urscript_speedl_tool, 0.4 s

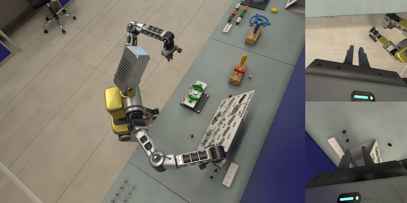R 178 1136 208, 0 100 1, -74 -1 67, 35. L -20 1119 944, -1 100 0, -75 0 -66, 16. Base. Camera 1316, -12 88 47, 99 13 0

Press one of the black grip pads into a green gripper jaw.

speedl(in_tool([0.071, -0.118, 0.151, 0.00, 0.01, 0.28]), a=5) # right
rq_move(174) # right
speedl(in_tool([0.000, 0.000, 0.000, 0.00, 0.00, 0.00]), a=5) # left
rq_move(218) # left
set_base([0.000, 0.000, 0.000])
